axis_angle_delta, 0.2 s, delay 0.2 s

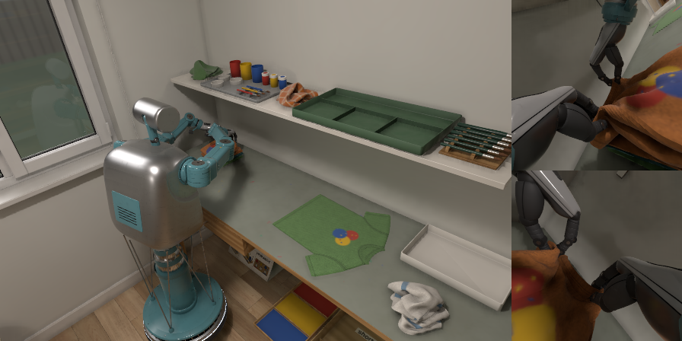R 711 80 904, 26 1 -97, 96 4 26, 0, tips 12 46 122, 22 53 125, 5 57 127. L 725 204 902, 20 -28 -94, -55 76 -34, 0, tips 21 -45 121, 23 -61 126, 5 -58 125. Base. Camera -763 -1158 1875, 69 50 -52, 54 -83 -9

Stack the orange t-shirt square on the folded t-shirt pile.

right position: 0.1 0.0 -0.2; rotation: -0.06 -0.11 -0.99 0.4; thumb: 0.8 3.2 -1.9; index: -0.2 -2.5 -1.3; middle: 0.0 -1.8 -1.0
left position: 0.1 0.0 -0.1; rotation: 0.71 -0.24 0.67 0.3; thumb: 0.0 -3.0 -1.9; index: -0.4 2.9 -1.4; middle: 0.0 1.3 -0.6
base: 0.0 0.0 0.0
